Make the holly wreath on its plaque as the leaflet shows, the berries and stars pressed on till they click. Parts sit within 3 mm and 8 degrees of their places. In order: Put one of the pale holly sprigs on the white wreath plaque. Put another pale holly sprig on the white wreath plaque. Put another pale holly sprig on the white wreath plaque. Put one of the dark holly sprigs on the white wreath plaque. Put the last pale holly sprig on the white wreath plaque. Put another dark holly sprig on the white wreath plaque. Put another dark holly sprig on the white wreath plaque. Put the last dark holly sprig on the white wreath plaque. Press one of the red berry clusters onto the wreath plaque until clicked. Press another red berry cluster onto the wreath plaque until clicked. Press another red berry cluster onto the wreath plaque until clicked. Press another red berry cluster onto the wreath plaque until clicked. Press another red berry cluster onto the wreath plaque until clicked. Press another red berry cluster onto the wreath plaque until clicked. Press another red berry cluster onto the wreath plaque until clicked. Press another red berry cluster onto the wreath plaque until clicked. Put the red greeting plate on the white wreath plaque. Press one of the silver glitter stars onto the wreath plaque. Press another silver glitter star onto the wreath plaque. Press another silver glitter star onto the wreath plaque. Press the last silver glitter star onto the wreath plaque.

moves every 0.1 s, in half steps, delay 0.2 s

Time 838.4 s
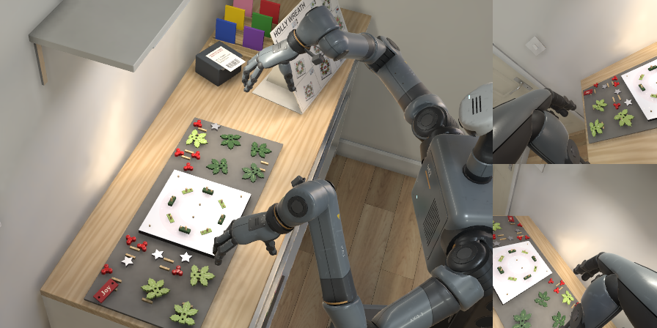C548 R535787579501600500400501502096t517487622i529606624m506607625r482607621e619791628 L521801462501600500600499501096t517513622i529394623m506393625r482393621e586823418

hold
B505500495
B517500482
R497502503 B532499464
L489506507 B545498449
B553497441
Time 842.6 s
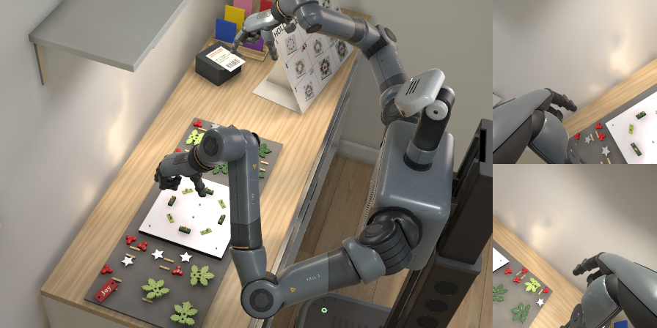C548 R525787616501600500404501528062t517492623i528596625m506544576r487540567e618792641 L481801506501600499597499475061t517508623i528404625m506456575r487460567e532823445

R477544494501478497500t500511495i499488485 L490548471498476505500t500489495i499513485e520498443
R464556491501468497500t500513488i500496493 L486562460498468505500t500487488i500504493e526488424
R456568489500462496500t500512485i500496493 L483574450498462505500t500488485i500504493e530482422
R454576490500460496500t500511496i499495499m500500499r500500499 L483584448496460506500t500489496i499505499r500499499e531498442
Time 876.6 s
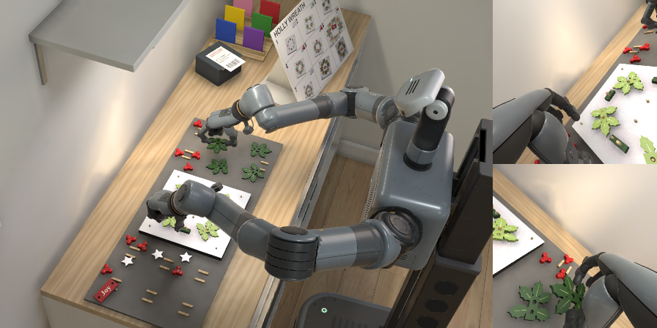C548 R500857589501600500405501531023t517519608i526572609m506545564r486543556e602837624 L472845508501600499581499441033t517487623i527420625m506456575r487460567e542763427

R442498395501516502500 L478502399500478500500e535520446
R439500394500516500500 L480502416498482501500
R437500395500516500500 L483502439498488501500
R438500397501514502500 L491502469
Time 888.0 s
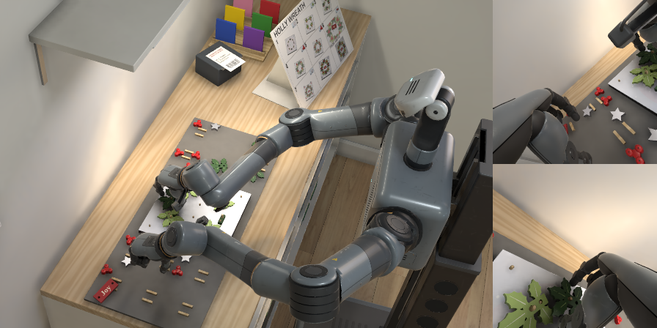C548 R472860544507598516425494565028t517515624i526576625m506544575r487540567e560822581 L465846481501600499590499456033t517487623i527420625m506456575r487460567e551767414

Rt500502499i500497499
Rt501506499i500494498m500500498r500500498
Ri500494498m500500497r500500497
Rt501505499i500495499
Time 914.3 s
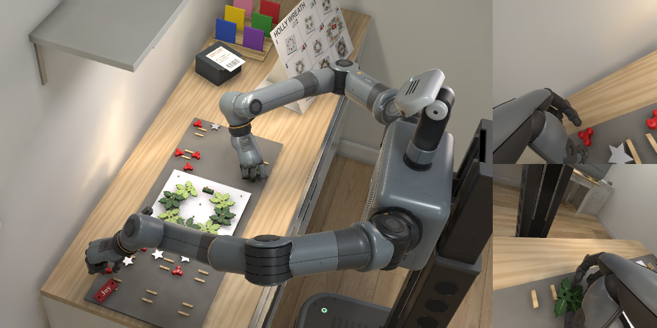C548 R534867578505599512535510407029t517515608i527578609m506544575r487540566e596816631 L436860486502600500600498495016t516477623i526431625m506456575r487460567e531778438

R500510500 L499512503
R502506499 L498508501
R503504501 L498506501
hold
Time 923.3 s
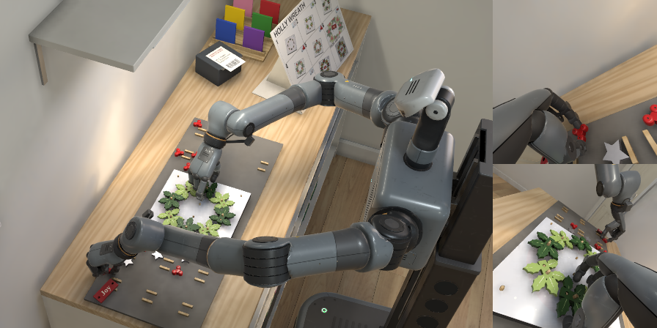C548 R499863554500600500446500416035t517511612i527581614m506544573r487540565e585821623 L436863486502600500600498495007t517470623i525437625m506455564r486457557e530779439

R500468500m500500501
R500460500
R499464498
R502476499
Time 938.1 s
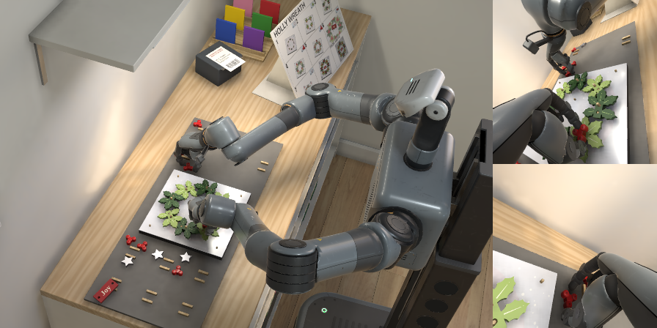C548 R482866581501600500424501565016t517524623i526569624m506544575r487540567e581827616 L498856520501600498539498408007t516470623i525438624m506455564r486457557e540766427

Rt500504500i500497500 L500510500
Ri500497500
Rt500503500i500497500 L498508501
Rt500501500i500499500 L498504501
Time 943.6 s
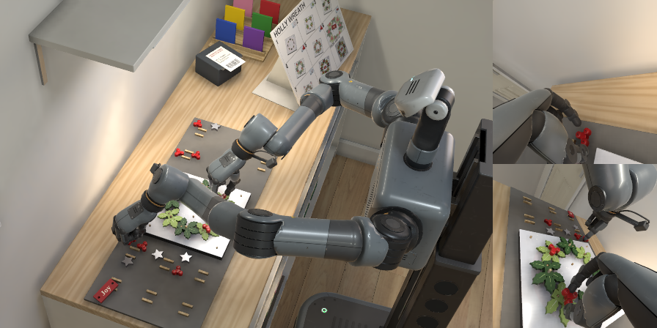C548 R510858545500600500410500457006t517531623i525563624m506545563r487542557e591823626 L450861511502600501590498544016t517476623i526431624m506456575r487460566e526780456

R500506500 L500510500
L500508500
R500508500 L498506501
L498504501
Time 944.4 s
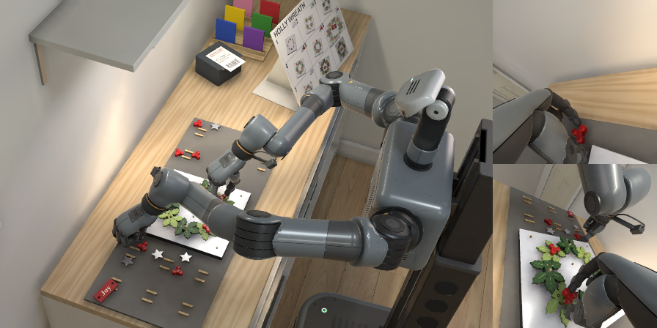C548 R509858545500600500410500457006t517531623i525563624m506545563r487542557e591823626 L450864511502600501590498544016t517476623i525431624m506456575r487460566e525782457

hold
hold
hold
R500500500499500498500
R501496502
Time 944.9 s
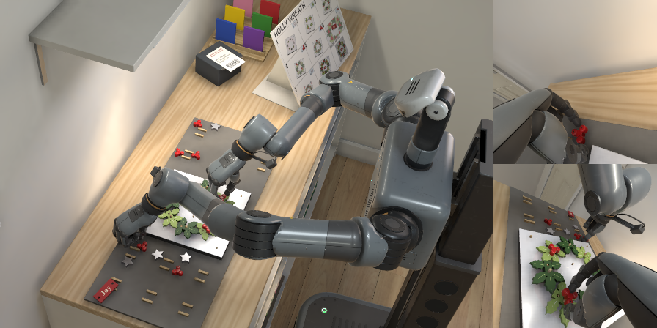C548 R509858545500600500410500457006t517531623i525563624m506545563r487542557e591823626 L450863511502600501590498544016t517476623i526431625m506456575r487460566e525782457

R503496501
R503498501
R503500501 L500502500
R502502499
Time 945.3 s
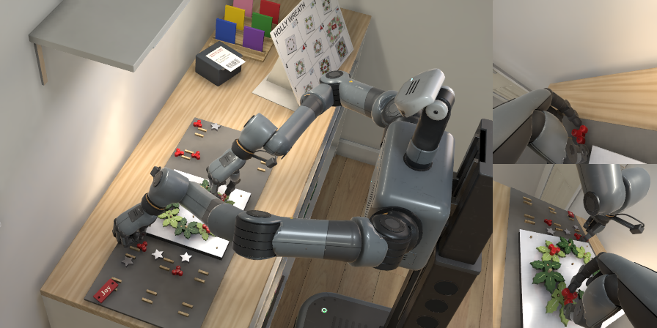C548 R510858545500600500410500457006t517531623i525563624m506545563r487542557e591823626 L450863511502600501590498544016t517476623i525431625m506456575r487460566e525782457

R500504500
R500506500
R500506500
R500506500
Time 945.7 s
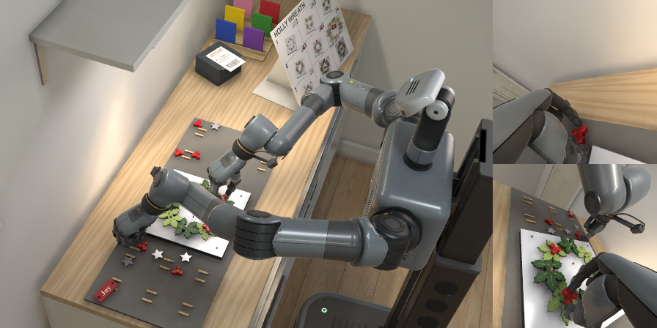C548 R510858545500600500410500457006t517531623i525563624m506545563r487542557e591823626 L450863511502600501590498544016t517476623i525431625m506456575r487460566e525782457

Li500499499
hold
hold
Li500497500
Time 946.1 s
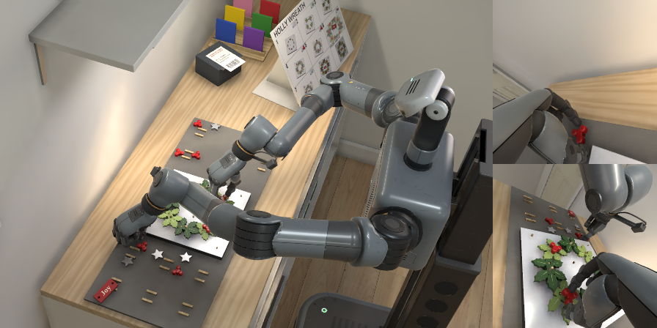C548 R510859545500600500410500457006t517531623i525563624m506545563r487542557e592824626 L450864511502600501590498544016t517476623i526431624m506456575r487460566e525782457

Lt501496500i500503500m500500499r500500499
R501504502 Lt501491499i500508499m500500497r500500497
R501508502 Lt501487497i499512497
R500510500 Lt501488497i499511497m500500497r500500497
R500510500 Li499509498m500500497r500500497
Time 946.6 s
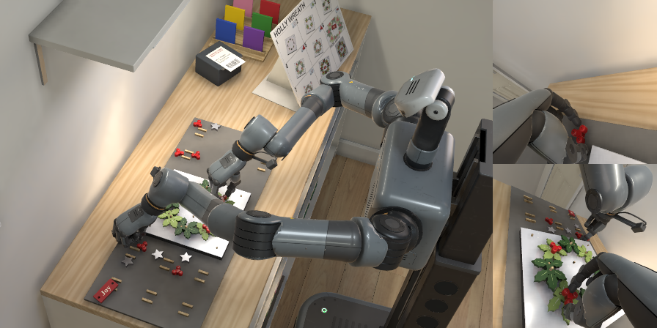C548 R510859545500600500410500457006t517531623i525564624m506545563r487542557e592824626 L450864511502600501590498544009t517472623i525435624m506456573r487460565e525782457

R500510500 Lm500500497
Lm500500497r500500497
R500506500 Lt502491498i499509497m500500497r500500497
R500504500 Lt502490498i499510497m500500497
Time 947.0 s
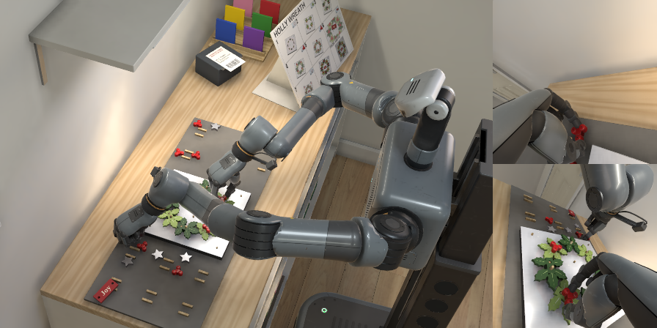C548 R510860545500600500410500457006t517531623i525563624m506545563r487542557e592824626 L450864511502600501590498544006t516469622i525436624m506456569r487460561e525782457

Lm500500497r500499497
R500504500
Lm500499498
Lm500499498r500499499
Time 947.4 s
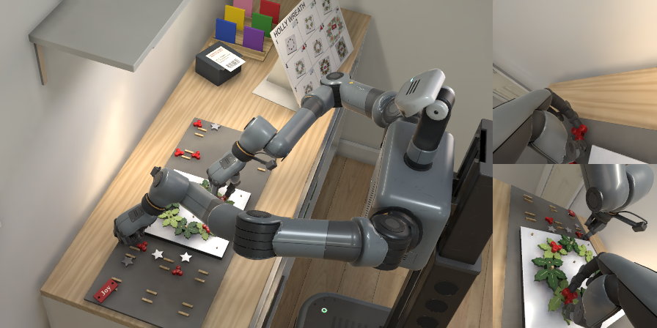C548 R510860545500600500410500457006t517531623i525563624m506545563r487542557e592824626 L450864511502600501590498544006t516469623i525437624m506456566r487459558e525782457

R500500500
hold
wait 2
Rr500501499
Rt501505499i499495499
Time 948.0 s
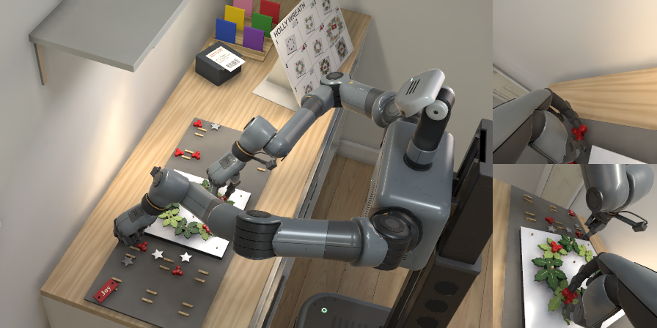C548 R510860545500600500410500457008t516530623i525564624m506545563r487542556e592824626 L450864511502600501590498544006t516469623i525437624m506455564r486458556e525782457

Rt500499500i500501500r500499500
Rr500499501
Rt500498500i500502500
Rt500498500i500502500
Rt500497500i500503500
Ri500503500 Lt503489497r500499500
Rt500497500i500502500m500500501r500500501
Rt500497500m500499505r500499505
Rm500498507r500498506
Rm500498507r500499506
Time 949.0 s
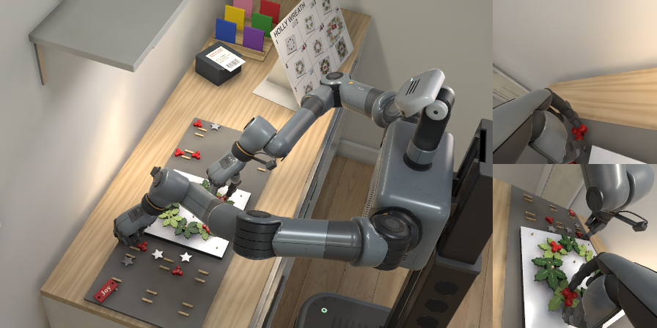C548 R510860545500600500410500457015t516525623i525569624m506545565r487541559e592824626 L450864511502600501590498544006t516469623i525437624m506455564r486457556e525782457

Rm500500506r500500505
Rm500501505
hold
R500494500t501499500r500500501 L500492500
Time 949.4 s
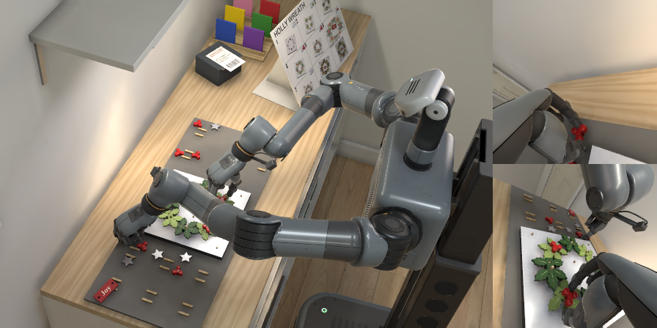C548 R510860545500600500410500457015t516524623i525569624m506544573r487540566e592824626 L450864511502600501590498544006t516469623i525437624m506455564r486457556e525782457

R502486499 L503480501
R501476502 L516464510498492501500
R499466503 L536452522498482501500
R494470519500506500500 L558454540500470500500
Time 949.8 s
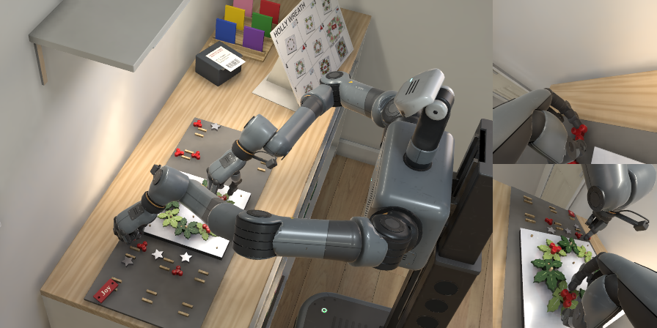C548 R510857545501600500410500457016t517523623i525569624m506544575r487540566e591823626 L451860512502600500589498546006t517469623i525437624m506455564r486457556e526780456

R488482542500514500500 L580468556500458500500e502478548
R481492573500524500500 L587486561500454500500e502484562
R478498599502534499500 L584498558499454498500
R475498614502540499500 L565508543499464498500
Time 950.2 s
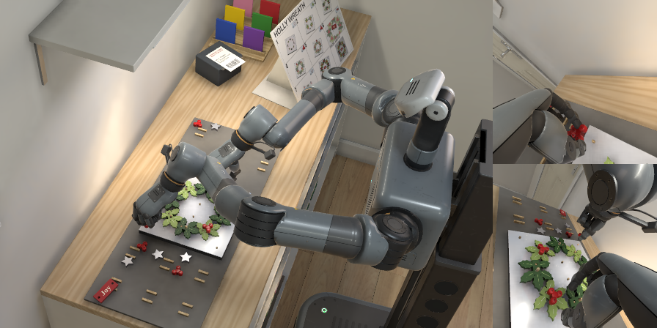C548 R507853554500600500406500466016t517523623i525569624m506544575r487540566e594820629 L466852522500600501573499569006t517469623i525437624m506455564r486457556e526775465

R472500617500540500500 L540510525499478498500t504490497i499510497
R472500617500540500500 L520510508499490498500
R473498615502540499500
R473498615502540499500e514484511
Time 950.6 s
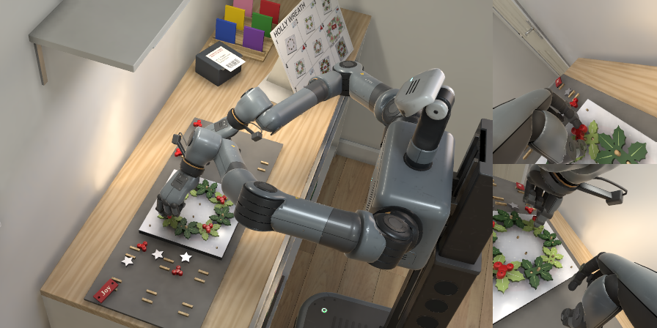C548 R501853580501600499400501496016t517523623i525569624m506544575r487540566e601818633 L476854529501600501559499581006t518469623i525437624m506455564r486457556e527777472

R472500617502542499500e508486507
R470504617500542500500e502490504
R471510614500540500500
R472520608502538499500
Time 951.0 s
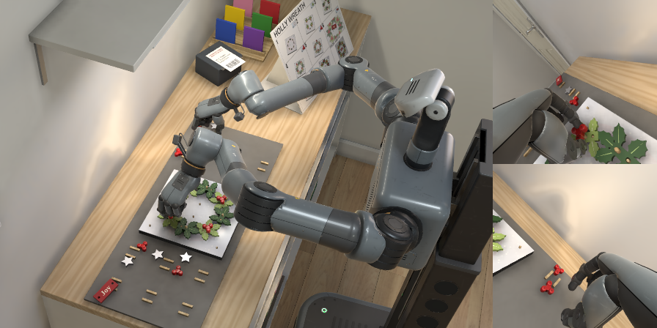C548 R494853606502600499404502527016t517523623i525569624m506544575r487540566e603815635 L477854529501600501559499581007t518469623i525436624m506455564r486457556e527777472

R472532600503536501500
R479536574503526501500
R489536539501516502500
R497524515
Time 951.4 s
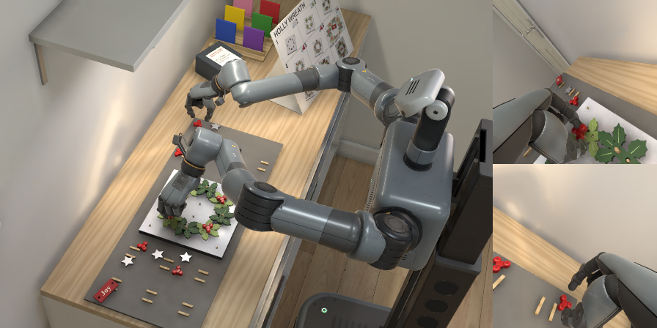C548 R488859627502600499414502550017t517523623i525569624m506544575r487540566e600817633 L476854529501600501559499581007t518469623i525436624m506455564r486457556e527777472

hold
hold
R501500497
hold
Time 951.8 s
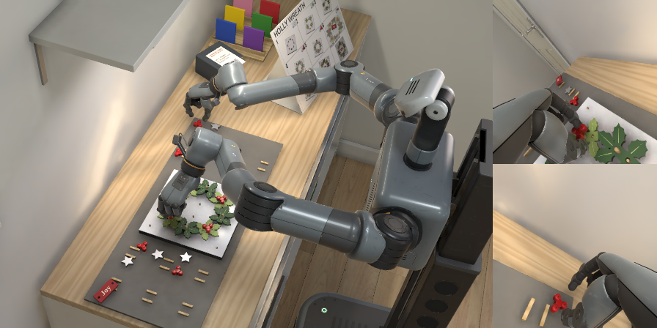C548 R487862629501600499415502553017t517523623i525569624m506544575r487540566e600818633 L477854529501600501559499581007t518469623i525436624m506455564r486457556e527777472

L501500502500498500500
R502504499500502500500 L501500502498494501500
R504508498 L501500502496490502500
R503512496502502499500 L500500504498490501500t501490498
R501512497 L499500503498492501500
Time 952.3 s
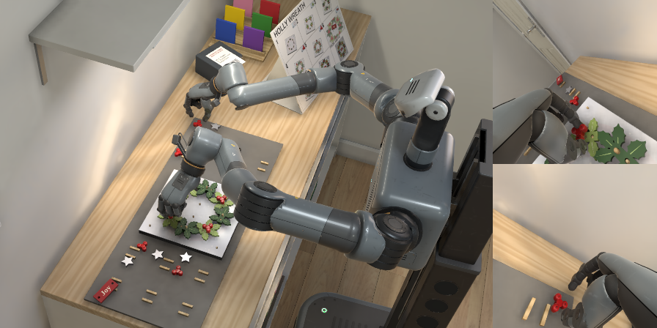C548 R487862629501600499415501553017t517523623i525569624m506544575r487540566e601818633 L477854529501600501557499582007t518469623i525436624m506455564r486457556e527777473

R499512498 L500502500
R500512500 L500506500t502489497i499511497
R502510499 L500506500
R502508499 L501506502
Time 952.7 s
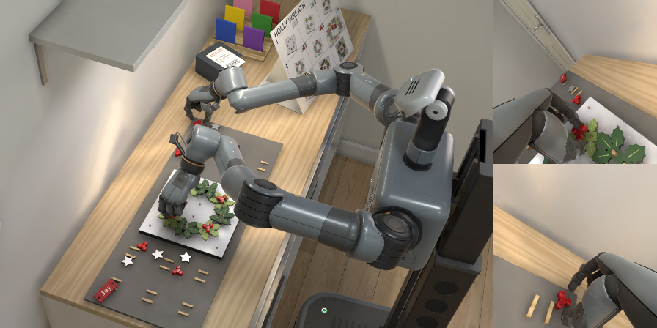C548 R487865629502600500416501554017t517523623i525569624m506544575r487540566e600820632 L477855529500600499552501585006t517469623i525437624m506455564r486457556e527778475

R501506497 L501504502
L500504500
L500506500
L498504501
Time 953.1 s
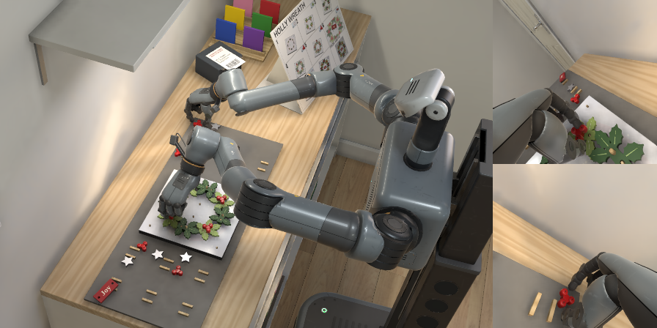C548 R488867629502600500416501554017t517523623i525569624m506544575r487540566e601820632 L477856530500600499552501585006t516469623i525437624m506455564r486457556e527779476

Ri500501500
Ri500501501
hold
Rt500504500i500497500 L500502500
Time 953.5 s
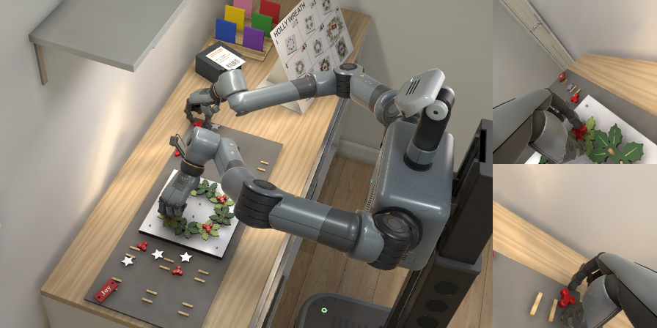C548 R488867628502600500416501554017t517523623i525569624m506544575r487540566e601820632 L477856530500600499552501585006t516469623i525437624m506455564r486457556e527779476

Ri500495500 L500506500
Ri500494500 L500508500t504489497i499512496
Rt500504500 L500510500
Ri500495500 L500510500
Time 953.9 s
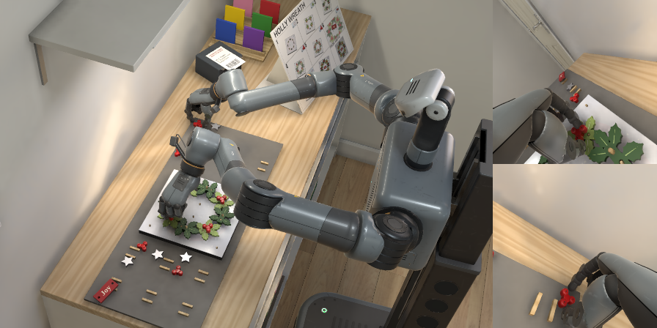C548 R488866628501600500416501554012t517526623i525566625m506544575r487540566e601820632 L477857530500600499552501585006t516469623i525437624m506455564r486457556e527780476

Rt500503500i500494500 L500510500
Rt500503500i500494500 L501508502
Rt499503500i499494499 L501506502
Rt499504500i499494499 L501504502
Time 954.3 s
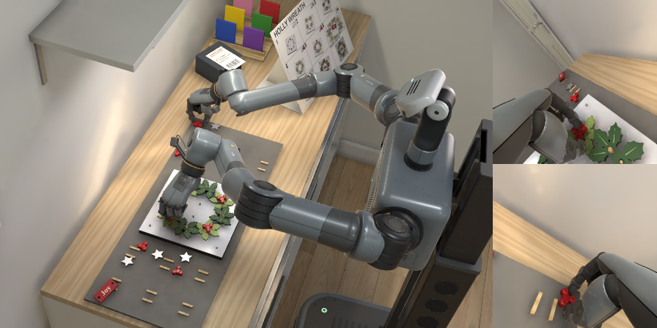C548 R488866628501600500416501554006t517530623i525560625m506544575r487540566e601820632 L477857529500600499552501585006t516469623i525437624m506455564r486457556e526780476

Rt500504500i500494500
Rt501501500i500499500
Rt501506498i499495497m500500499r500500499
Rt501511497i499490495m500500497r500500497
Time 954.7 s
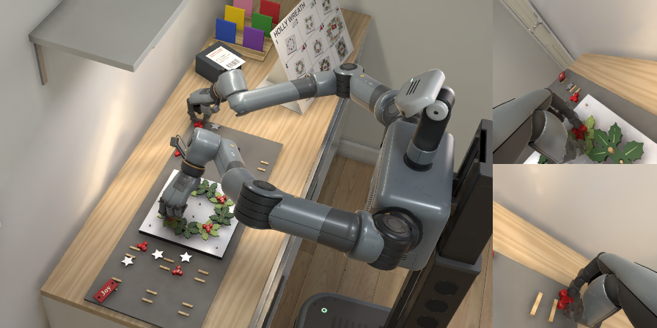C548 R488866628501600500416501554001t516532624i524555626m506544575r487540566e601820632 L477857529500600499552501585006t517469623i525437624m506455564r486457556e526780476

Rt501512496i499488495
R498500501t502512496i499488495m500500497r500500497 L500500500
Ri499488495m500500497r500500497
Rm500500497
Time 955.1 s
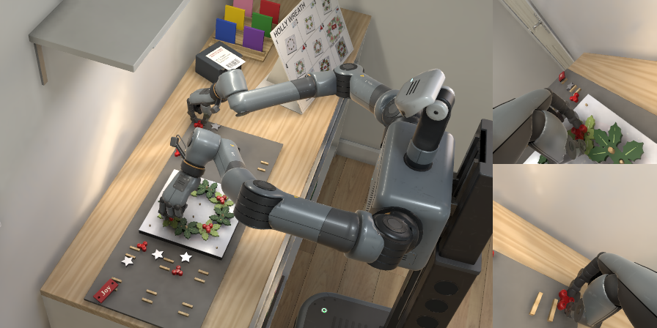C548 R488867628502600500416501554000t515534623i524554624m506544572r487540564e601820632 L477857530500600499552501585006t517469623i525437624m506455564r486457556e527780476

Rm500500497r500500497
Lt504490498i499510497
Rt504512497m500500497r500500497 Lt502496499i500505499
Lt500501500i500499500
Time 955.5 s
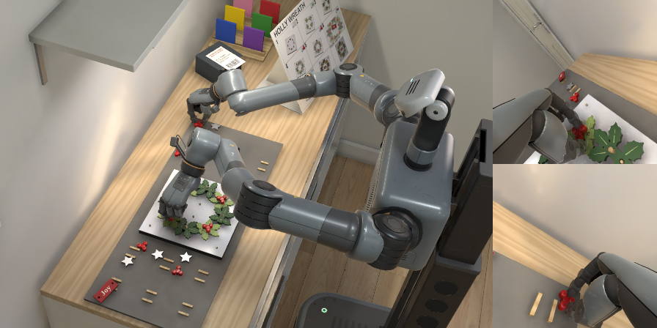C548 R488867629502600500416501554000t515534623i524554624m506544568r487540560e601820632 L477857529500600499552501585006t517469623i525437624m506455564r486457556e526780476

hold
Ri499488495m500500497r500501498 Lt500502500i500498500
Lt500502500i500498500
Lt500504500i500497500
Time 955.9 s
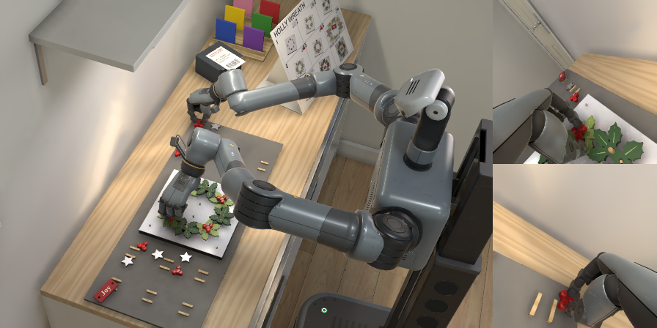C548 R488867629502600500416501554000t516534623i524554624m506544565r487541558e601820632 L477857530500600499552501585009t517470623i525435625m506455564r486457556e526780476

Rm500501499r500502499 Li500497500
Lt500504500i500498500
Li500501500
hold
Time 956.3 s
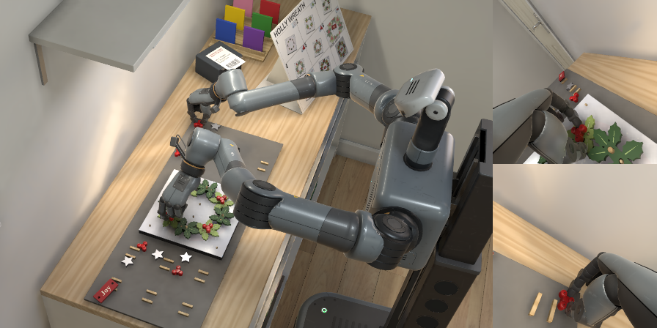C548 R488867629502600500416501554000t516534623i524554624m506545563r486543556e601820632 L477857530500600499552501585014t517474623i525432625m506455564r486457556e526780476

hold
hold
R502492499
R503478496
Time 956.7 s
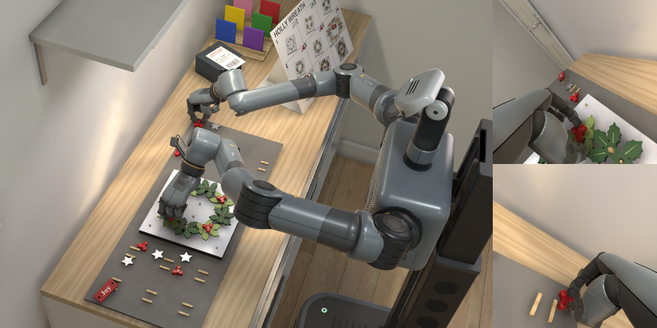C548 R488867629502600500416501554000t516534623i524554624m506545563r486543556e601820632 L477857530500600499552501585014t516475623i525433625m506455564r486457556e526780476

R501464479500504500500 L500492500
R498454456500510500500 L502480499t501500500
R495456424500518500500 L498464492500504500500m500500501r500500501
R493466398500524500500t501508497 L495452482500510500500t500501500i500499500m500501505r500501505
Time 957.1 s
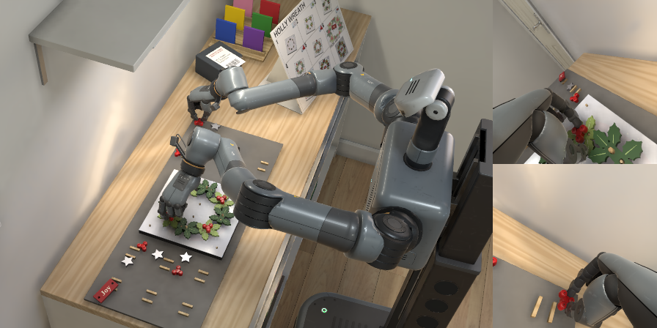C548 R488860624501600500418501557000t517538622i524549623m506545563r486543556e599819632 L477855530500600499552501585014t517475623i525433625m506455564r486457556e527779475

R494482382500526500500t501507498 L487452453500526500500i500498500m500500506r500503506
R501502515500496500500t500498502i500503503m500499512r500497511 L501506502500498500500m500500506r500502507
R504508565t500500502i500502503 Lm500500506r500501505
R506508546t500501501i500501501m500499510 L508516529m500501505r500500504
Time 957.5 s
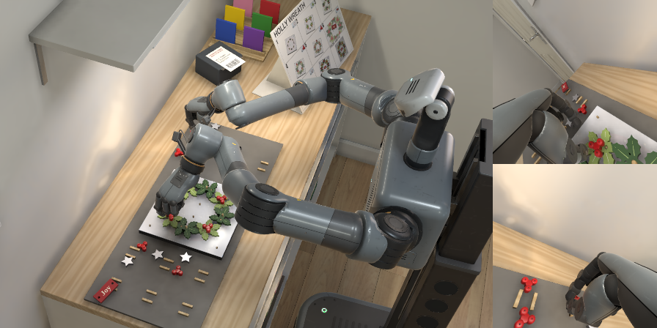C548 R486855609501600500424501564000t516538622i524549623m506545565r487542558e592821628 L475849524500600500557500582016t517476623i525432625m506456569r487459562e527775469

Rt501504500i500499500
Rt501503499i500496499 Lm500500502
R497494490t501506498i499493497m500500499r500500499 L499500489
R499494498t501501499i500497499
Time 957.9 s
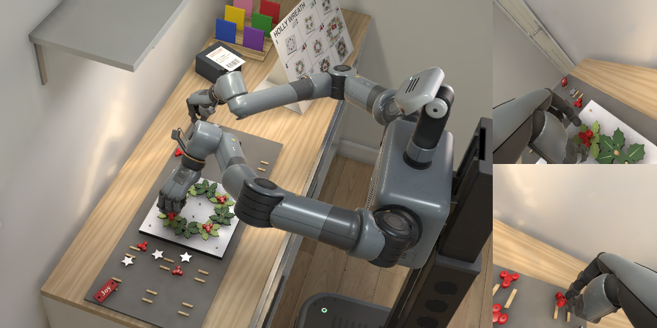C548 R487856616501600499422501563000t517539624i524552625m506544575r487540567e596820630 L477851529500600499555501584015t517476623i526431625m506456574r487459566e527777473

R500492504t501494500i501508501
R501482502t501488500i502518501m500500501r500500501 L501500502
R499476498t500488500i502518501r500500501
R499476498i501510499
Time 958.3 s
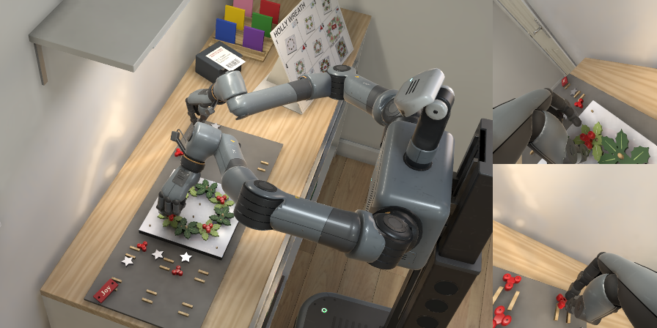C548 R487854615501600499422501563000t517535623i524556625m506544574r487540566e595820630 L477851529500600499555501584016t517476623i526431625m506456575r487459566e527777473

R500480500i500503499e497486504
R499484503
R499488503
R500494500
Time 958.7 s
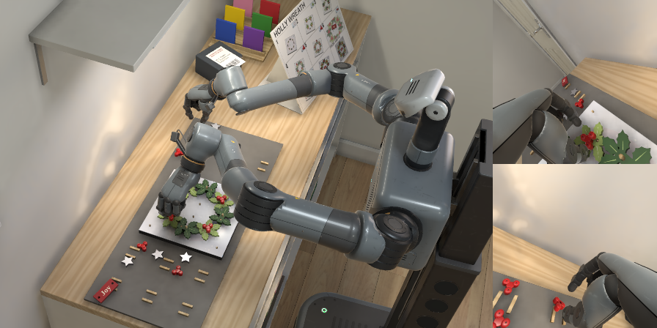C548 R487850615501600499422501563012t517527623i525567625m506544575r487540567e594817630 L476851528500600499555501584016t517476623i526431625m506456575r487459566e527777472

R500496500
hold
hold
L502500490t500499500i500501500
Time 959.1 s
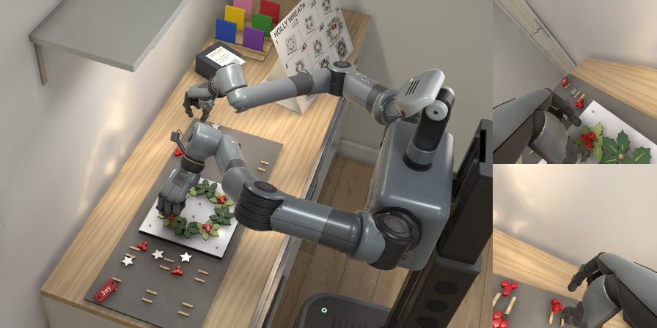C548 R487849615501600499422501563012t517526623i525567625m506544575r487540567e594817630 L476851528500600499555501584016t517476623i526431625m506456575r487459566e527777472

L504502473500496500500t500498500
L510504436502492499500t501494499i500506499m500500498r500500499e500482448
L517504401502488499500t500501500i500499500m500500501r500501500
L525502377502484499500t500496499i500504499m500500499
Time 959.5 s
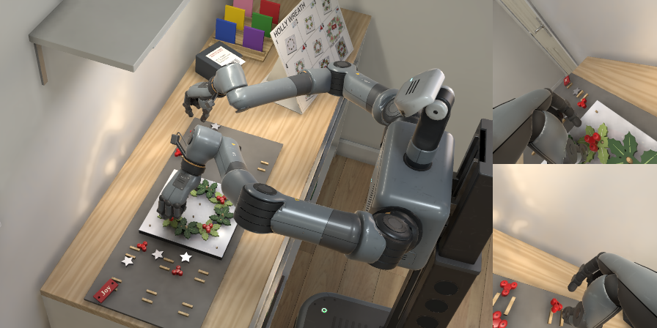C548 R487849616501600499422501563012t517526623i525567625m506544575r487540567e594817630 L477851524500600499553501585014t517475623i525432625m506456575r487459566e526776470

L528506371504482498500t499501501i500499501m500500501r500500501
L525522377504482498500t500497500i500503500e524490402
L520536393501484497500t501493499i500507499m500500497r500500498
L512534431499490498500t500501500i500499500m500500501r500500501
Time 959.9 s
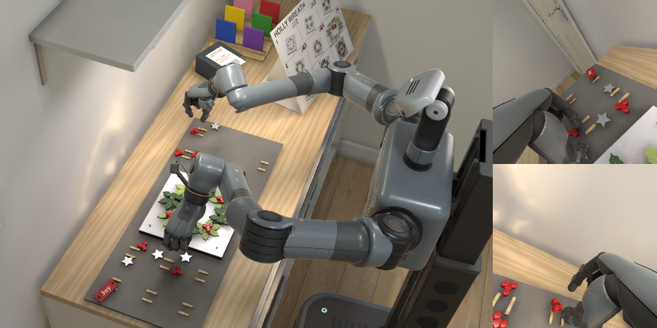C548 R487849615501600499422501563012t517526623i525567625m506544575r487540567e594817630 L483854495500600502541498591011t517473623i525434625m506456575r487460567e530772444

L506526463m500500501r500500501
L503514487500498500500r500500501
hold
L500500500
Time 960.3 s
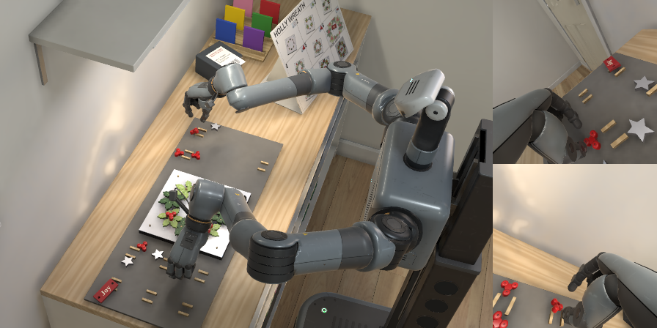C548 R487849615501600499422501563012t517526623i525567625m506544575r487540567e594817630 L485859485501600502537498593011t517473623i525434625m506456575r487460567e532773437

hold
L500500500
L498500505
L498500510497500499500
L501500511
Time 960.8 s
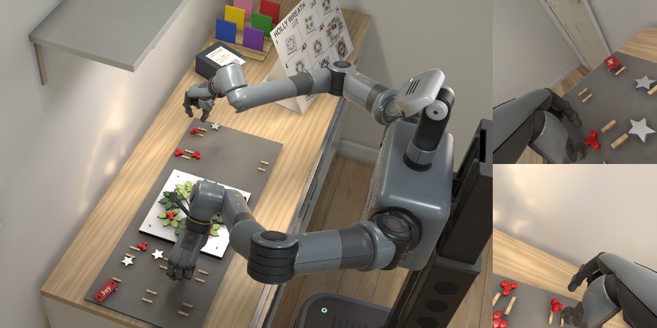C548 R487849615501600499422501563012t517526623i525567625m506544575r487540567e594817630 L485860485501600502537498593012t517473623i525434625m506456575r487460567e532773437

L501502511
L501506506
L501510502
L500512500
